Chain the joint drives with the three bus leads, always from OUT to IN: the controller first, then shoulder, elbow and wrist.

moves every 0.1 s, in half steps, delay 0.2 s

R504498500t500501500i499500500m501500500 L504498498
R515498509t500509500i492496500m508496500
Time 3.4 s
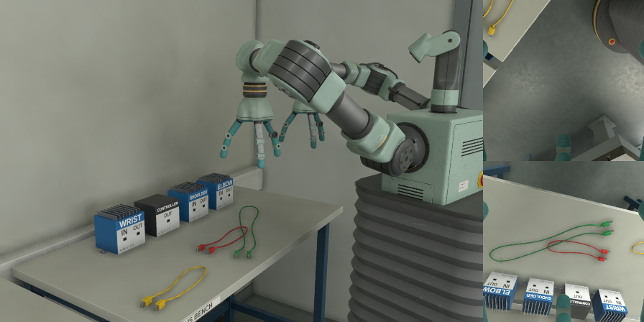C513 R554568616500600500423500437142t500418647i571541647m429541647e618519645 L509563530500600500577500564142t500582647i571459647m429459647e528508462

R533498525t500512500i490494500m510494500
R539498528t500511500i491494500m509494500 L504496500
Rt500507499i491495499m509495499
R514498507t500506500i491495500m509495500
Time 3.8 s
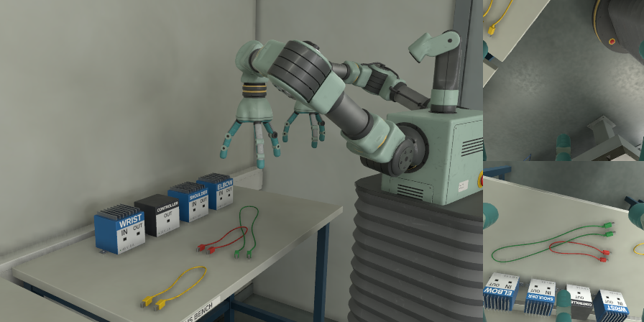C513 R557568619500600500423500437127t500429647i562536647m438536647e620519646 L509563530500600500577500564142t500582647i571459647m429459647e528508462

Rt500505500i491495500m509495500
Rt500506500i490494500m510494500
Rt500507500i490494500m510494500
R504496500t500508500i490494500m510494500
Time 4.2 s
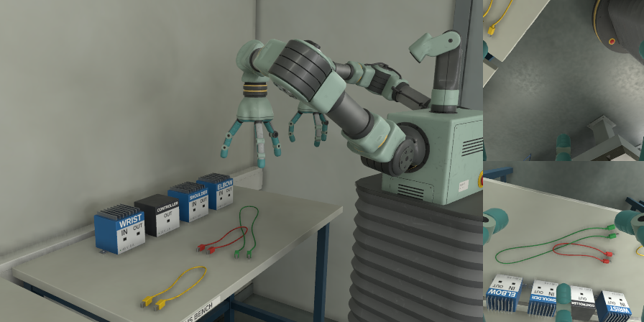C513 R559568620500600500423500437105t500437647i551530647m449530647e623519649 L509563530500600500577500564142t500582647i571459647m429459647e528508462

Rt500508500i490494500m510494500
R510494502t500508500i490494500m510494500
R509494500t500508500i490494500m510494500
Rt500509500i489494500m511494500
